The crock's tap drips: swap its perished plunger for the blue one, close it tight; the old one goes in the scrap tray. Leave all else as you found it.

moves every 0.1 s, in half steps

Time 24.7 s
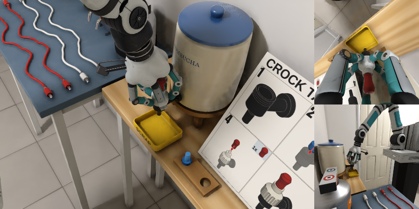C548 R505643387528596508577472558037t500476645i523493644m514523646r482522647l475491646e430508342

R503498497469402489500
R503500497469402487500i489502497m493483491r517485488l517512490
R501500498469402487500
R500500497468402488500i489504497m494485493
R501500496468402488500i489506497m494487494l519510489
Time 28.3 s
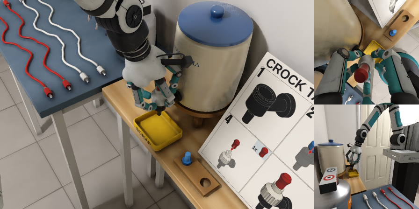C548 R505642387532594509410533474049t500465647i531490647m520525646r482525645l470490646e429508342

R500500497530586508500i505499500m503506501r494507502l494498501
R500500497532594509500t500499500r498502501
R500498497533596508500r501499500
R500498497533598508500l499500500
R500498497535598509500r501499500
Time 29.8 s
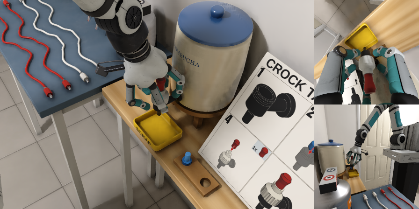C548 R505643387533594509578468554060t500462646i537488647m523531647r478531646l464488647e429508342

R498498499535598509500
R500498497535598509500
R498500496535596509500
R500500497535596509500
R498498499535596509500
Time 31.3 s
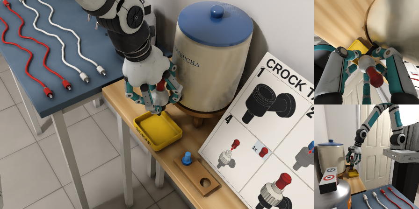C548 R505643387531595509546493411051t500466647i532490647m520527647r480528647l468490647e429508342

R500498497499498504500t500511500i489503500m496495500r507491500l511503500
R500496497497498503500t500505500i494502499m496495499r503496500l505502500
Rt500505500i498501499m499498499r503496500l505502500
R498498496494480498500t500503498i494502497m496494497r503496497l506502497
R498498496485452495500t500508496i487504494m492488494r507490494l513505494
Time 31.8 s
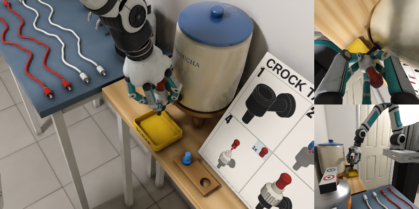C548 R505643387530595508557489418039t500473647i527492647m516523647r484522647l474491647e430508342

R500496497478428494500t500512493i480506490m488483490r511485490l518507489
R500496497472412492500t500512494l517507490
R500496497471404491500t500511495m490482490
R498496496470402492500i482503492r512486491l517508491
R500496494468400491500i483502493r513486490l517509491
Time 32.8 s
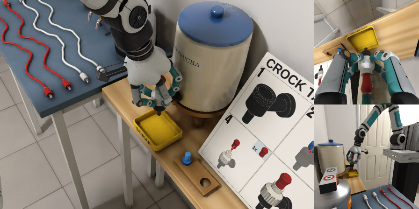C548 R505642387528596509554477581037t500475645i523494644m514522646r482522647l474491647e430508342

R501498496468402488500t500510496i486499496m493483492l517511490
R501498496468400488500m493484493r516485489l519510489
R503498497468400488500
R501498498469402487500t500508497i491498499m495491496r513490492l515507492
R501498498471402488500t500510495i489499497m494491495r513489491l517506490
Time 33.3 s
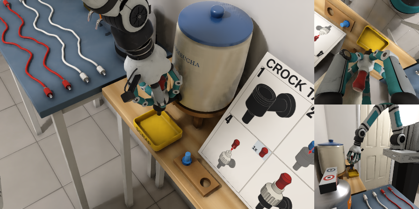C548 R505642387528596508472500596035t500473647i524492645m515518644r484521646l473493648e430508342

R503498497471406491500t500513494i486501496m492491496r513488491l521507489
R503500497474416493500i485503494m491492496l521506488
R503500497477426499500t500514493m490493497r511489493
R503500497478432504500r510489493l521506488
R505498497481438513500
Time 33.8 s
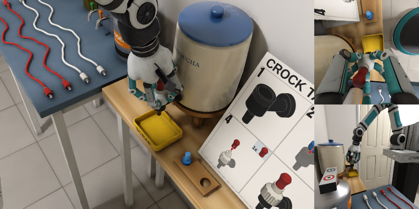C548 R505642387522597506413516546035t500472647i525491647m516518645r486520644l474492647e431509343

R505498497486444519500i483503492m489493496r509489494l520505489
R504498498486446522500
R503496497489456519500m488491494l520502490
R503492497493470515500
R500490497496482510500
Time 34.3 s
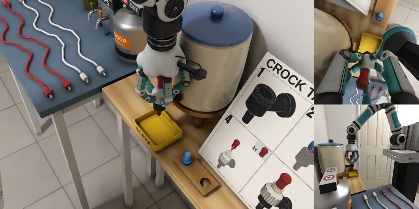C548 R505641387502600501400502502035t500474646i525491647m516520646r486521645l475493646e438512346

hold
Rm488491493r509487493l520501490
hold
hold
R498484496
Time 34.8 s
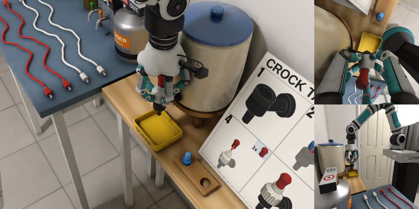C548 R505640387500600500400500499035t500474646i524492647m515520646r485521645l474492646e439512346

R497466497r509488493l521501489
R486456504
R472456511498498499500
R458492527500496500500
R445542545500494500500
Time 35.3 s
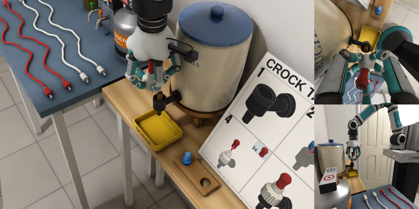C548 R500633391500600500400500498035t500474646i524492647m515520646r485520645l474492646e432509344

R445576558500492500500
R453584563502492501500i483501492m489492494r508488494l521500489
R460586561502494501500
R463586558500494500500
R468582546501494498500
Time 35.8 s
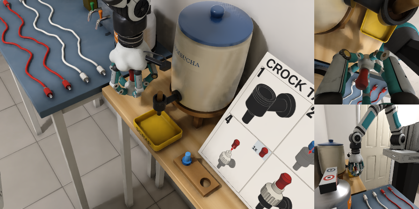C548 R486658409500600499400500490035t500473646i524492647m514520646r484520645l474491646e439517360

R477574530503496500500
R487558512
R495542503
R498524499
hold
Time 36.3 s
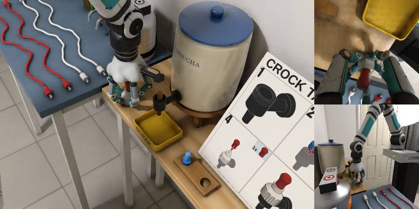C548 R484670412500600500401500489035t500474646i524492647m514520646r485520645l475491646e444525368

hold
R500498500
Ri482500492m491492495r508489495
R500500497
hold
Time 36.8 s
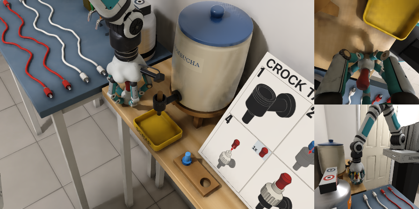C548 R484670412500600500401500489035t500474646i524492647m514521646r485520645l475491646e444525368

hold
R500498497
hold
hold
hold
Rt499513494i482499492
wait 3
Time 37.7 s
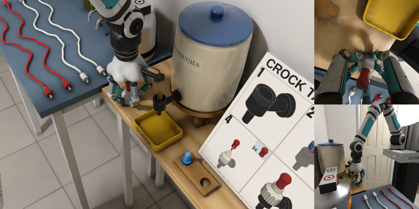C548 R484670412500600500401500489035t500474646i524492647m514520646r485520645l475491646e444524368

R500502497t500509496i488501495m494494497r506492497l515501494
R501504496t500503499i496500499m498498499r502498499l505500499
Rt500499500i500499500m500501500r499500500l499500500
R501504496i501499500r499500500
Rt500499500m500501500r499500500l499499500
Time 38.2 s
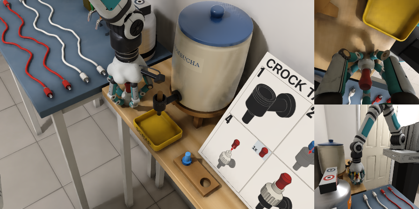C548 R484671412500600500401500489039t500472646i526491647m516522647r484522646l473491646e444525368

R500498497t500499500i501499500r499500500
R500478497t500497500i503499500m502502500r498502500l497498500
R498456496500498500500t500496499i504499499m502503499r498503499l496498499
R497432497t500497500r498503500l497499500
R498418496500500500500i504499499m503503499
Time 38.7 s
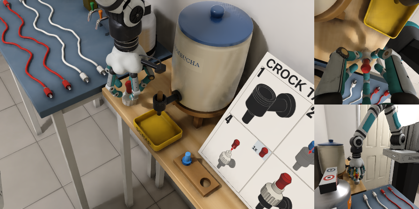C548 R484660412500600500401500489046t500468646i530490646m517525646r481525645l469489646e440520364

R507412482500502500500t500499501i503499500m502503500r499502501
R519414463500504500500
R530422438500506500500m501501501l499500501
R535428419499508502500
R545436412499510502500r499501500
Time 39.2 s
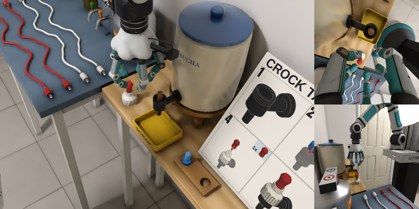C548 R491638397500600500400500494050t500467647i532489646m520527647r481526646l468489647e432510348

R555446418500510500500
R564482444498508499500
R568518474497506500500
R545538491
R514538496
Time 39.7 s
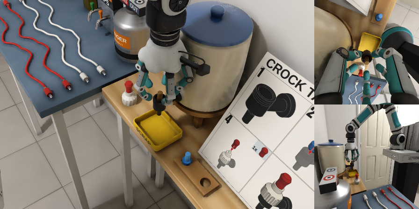C548 R506639387499600500400499500050t500467647i532489646m520527647r480527646l468489647e438512345

R497520497
R497504497
hold
hold
R498500499t500502500i499501500m499498500r501500500l503501499
Rt500505500i496502500m497495500r503497500l506502499
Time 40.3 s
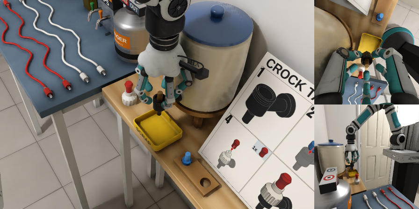C548 R506641387500600500400500500049t500468647i532490646m519526647r480527646l469490647e439513346

Rt500508500i492503500m495493500r505494500l509503500
Rt500510500i490503500m493491500r506491500l511504500
R498498499t500511500i489503500m493491500r506491500l511504500
R498496499501498498500t500512500i488503500m493490500r507491500l511504500
Rt500512500i488504500m493490500r507491500l511504500
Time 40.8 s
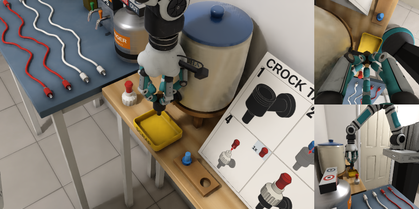C548 R505641387500600500400500499020t500483647i518494647m511514647r488516647l483495647e439512346

Rt500505500i492503500m496495499r506491500l506502500
Rt500504500i495502499m497495499r503495500l505502499
R498498499t500502499m498497498r501499499
Rt500506497i493502496m494492496r503496496l508503496
R497496497t500510494i488504492m491488491r507491492l513504492
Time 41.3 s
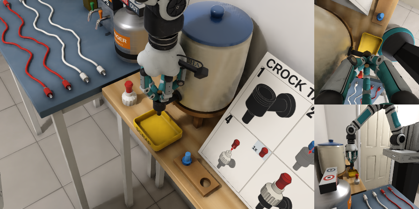C548 R505640387500600500400500499009t500488647i512496647m508510647r492511646l488496647e439512346

R497482497i488504492l514504491
R498466496i489503493l513504492
R498450490t500509495i488503493m491487491r507491494l513504492
R497446482503504503500t500510494i487504492m490486490r507490493l514504491
R495466451510514504500t500507496i491502495m493490493r505493496l510503494
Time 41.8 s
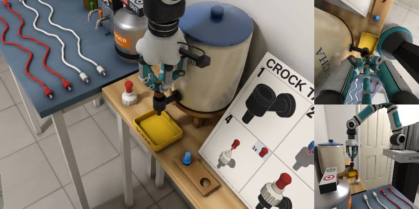C548 R505631386500600501400500500008t500489646i511497646m507510647r493510645l489497646e434509342

R496498422515522505500
R506536423516524506500
R517566441516522506500t500508496r505493495l511503494
R513574466510516504500
R506566490504508501500t500508495i490503494m492489492l512503493
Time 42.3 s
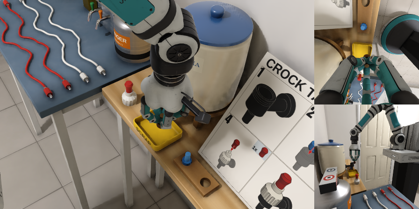C548 R507642370496599515402494519008t500489646i511496646m508510647r493510646l489496647e439510336

R499558502t500510494i489503493m491488491r506492494l513504492
R496552505i488503493r507491494
R495544506t500511494i487503492m490487490r507490493l515504491
R495536506m490486490r508490493
R496518502l515504490
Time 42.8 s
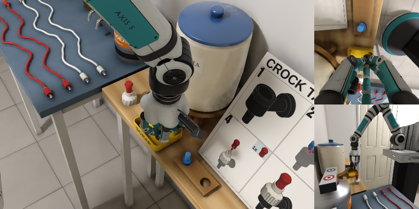C548 R507656372496599515402493520008t500489646i511497646m507510647r493510645l489497646e448515340

R498504499
hold
R498498499
Rt500508496i491502495m492490493r505494496l511503494
hold
Rt500508495
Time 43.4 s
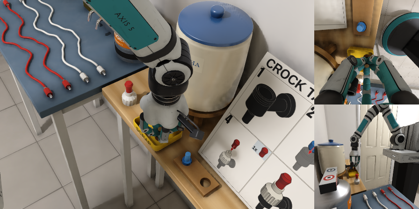C548 R506657372497599515402494520008t500489646i511496646m507510647r493510646l489496646e448516340

R500498500l511503494
hold
R498498499
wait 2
R498512499t500509495m492489492r505493495l512503493
R499526502
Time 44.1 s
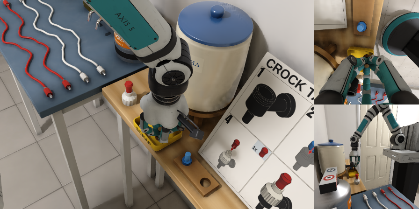C548 R506658372497599515402494520008t500489646i511496646m507510647r493510646l489496646e449516341

R497532503
R496528502
R497514500
R498502499
Rt500510495i489502494m491488492r506492495l513504492
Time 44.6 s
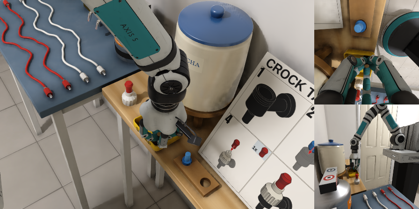C548 R506664373497599515402494520008t500489646i511496646m507510647r493510646l489496646e452519343

hold
Rt500508496i492502496m493491494r505494496l510503494
Rt500502499i497501499m498497498r502498499l503501499
Rt500499500i501500500m500500499r499500500l500499500
Rm500501500r499500500l499500500
R500498500t500499499i501500499m500500499r499501499l499500499
R500498500500498500500t500499499m501501499l499500499
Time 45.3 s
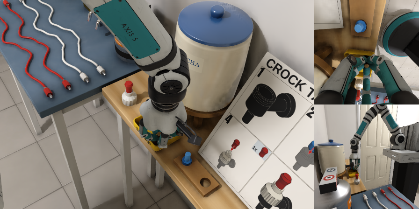C548 R506663373497599515402494520012t500487646i513496646m508512647r491512646l487496647e452519343

R500496497t500497500i503499500m502502500r498503500l497499500
R500484494t500492500i507498500m505506500r496506500l493497500
R501470493t500490500i509497501m506508500r494508501l491497500
R509458487498498499500t500492500m504506500r496506501
R520454477494494498500r498503501
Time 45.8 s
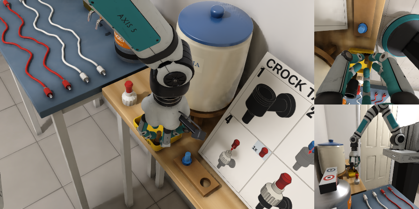C548 R508656371497599514402495518030t500477646i521493646m514519646r486519646l479493646e449516341

R541468464490486496500
R559488456485478495500i501499500
R563500454483478496500
R554506462485482495500
R534514476493488496500
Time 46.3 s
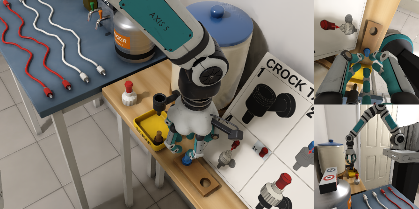C548 R522655361499600502400499502031t500476646i522493646m514519647r486519647l477493646e454519339

R515518489496494499500
R504512495
hold
hold
R498512499
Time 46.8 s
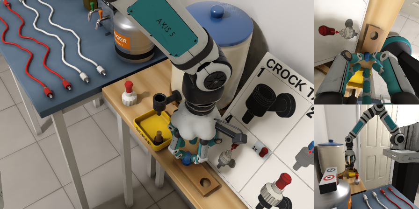C548 R524658360499600500400499500031t500476646i523492646m514519647r486519647l477493646e456521340

R501526498
R500532500
R498528499
R497514497
R497502497
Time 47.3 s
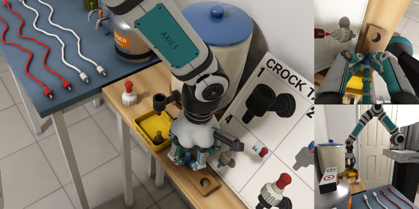C548 R524664360499600500400499500031t500476646i523492646m514519647r486519647l477493646e460524341

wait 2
Rt500501500i499501500m499499500r501499500l501500500
R500498497t500505500i495502500m497496500r503496500l504501500
Rt500508500i492503500m495493500r505493500l508502500
Rt500510500i490503500m494491500r507491500l510503500
Rt500503500i498501499m499498499r502498499l503501499
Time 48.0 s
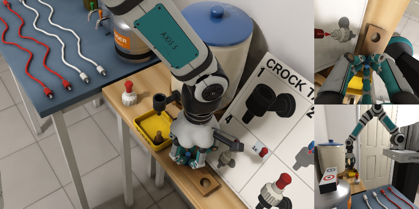C548 R524664360499600500400499500018t500483646i516495647m510514647r490514647l483494647e460524341

R497496500t500505498i492503496m495493496r505493496l508503496
R499480502t500501500i498501500m498498500r501498500l502501500
R497460503t500504500i497501501m498498501r502497501l502501501
R485442514t500501500i499500500m500500499r501500500l500500499
R472430529t500505496i492502494m495493494r505493494l508502494
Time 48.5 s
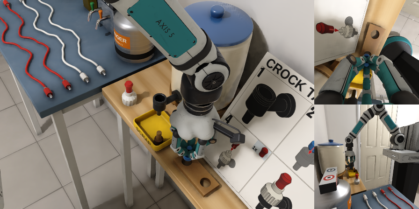C548 R523657361500600500400500500011t500486647i513496647m508511647r492511647l487496646e455520340

R462422544t500509493i486504489m491488489r509488489l514504490
R451418553500500500500t500510493i485505489m491487490r509487489l514505491
R446420556i487505491m492489492
R446426559t500509495r508489491
R457440566
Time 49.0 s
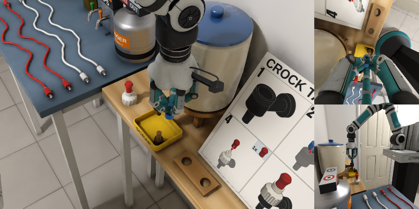C548 R510635376501600500400501500007t500488645i511496644m507509644r493509645l489496644e437510341

R469460566
R484492549
R495514527
R499514510
hold
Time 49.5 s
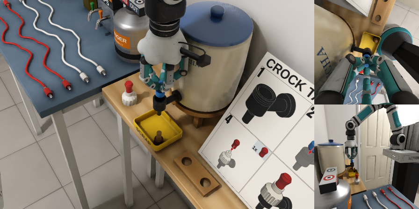C548 R506633388500600500400500500007t500488645i511497644m507509644r493509644l489496644e436510344

hold
hold
R497510495
R497522492
R498526493
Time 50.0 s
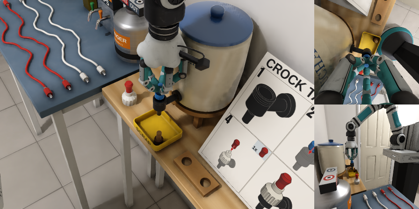C548 R505635387500600500400500500007t500488645i511497644m507509644r493509644l489496644e436511345

R498524493
R497524495
R500520497
R498512499
hold
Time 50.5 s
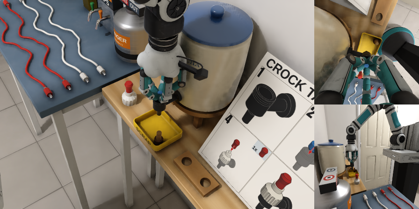C548 R505641387500600500400500500007t500488645i511497644m507509644r493509644l489496644e439512346

hold
R500498497
hold
Rr508487491
hold
Rt500507496i489504493m494490493r507489492l511503493
Rt500503499i495502498m497496498r503495497l505501498
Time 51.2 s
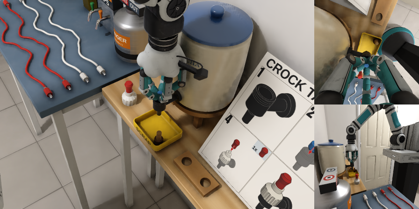C548 R505641387500600500400500500007t500488645i511497644m507509644r493509645l488496644e439512346

R498502496t500499500i501500500m500501500r500501500l500501500
Rl499500500
Rm501501500r500501500
Rt500499500i501500500l499499500
Rt500497500i502499500m501502500r499502500l498499500
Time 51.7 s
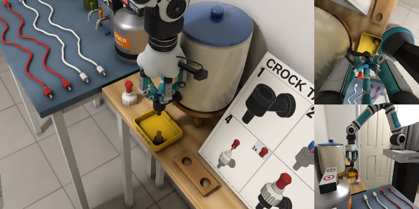C548 R505641387500600500400500500011t500486645i513496645m508511645r492511645l486496644e439512346

Rt500492500i507498500m504506500r495506500l493497500
Rt500488501i511496501m507510501r492511501l488496501
R498484499t500487502i514495502m509512502r491512502l486495502
R498468499t500487502i514495502m509512502r491512502l486495502
R482460506t500490501i511496501m507509501r494509501l490497501
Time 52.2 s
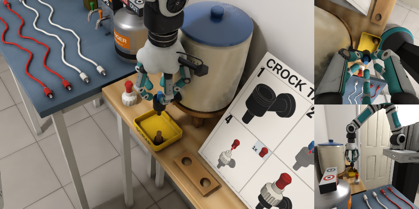C548 R505637387500600500400500500044t500469647i528491646m517524646r482525647l471490646e437511345

R462462517
R440482533i504499500r498503500
R427508548
R438532563m501501500
R457546571
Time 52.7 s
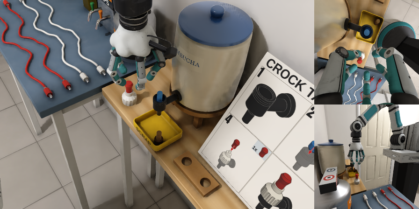C548 R489638400500600500400500500054t500465647i533489646m521528646r480529647l467489646e430509347

R472550569
R480548560l499500500
R487542536
R494534516
R496520505
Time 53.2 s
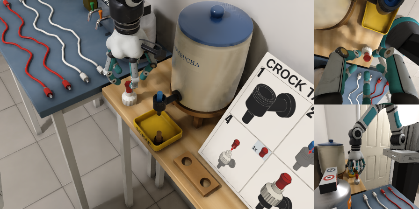C548 R485650412500600499400500500054t500465647i534489646m521529647r479529647l466489646e436515359

hold
hold
hold
hold
hold
R500512494
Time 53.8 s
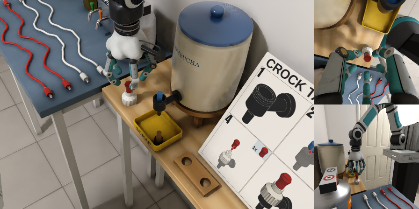C548 R485651412500600500400500500054t500465647i534489646m521529647r479529647l466489646e436516359

R501528493
R500544494
R498552496
R498554496
R500552497
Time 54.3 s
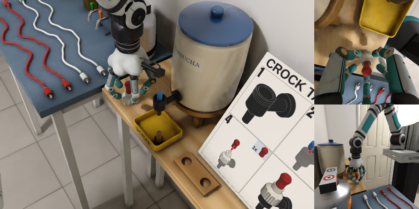C548 R485665411500600500400500500054t500465647i534489646m521529647r479529647l466489646e442521364

R500542497
R500530497
R500514497
hold
hold
Rt500502500i499500500m499499500r501498500l501500500
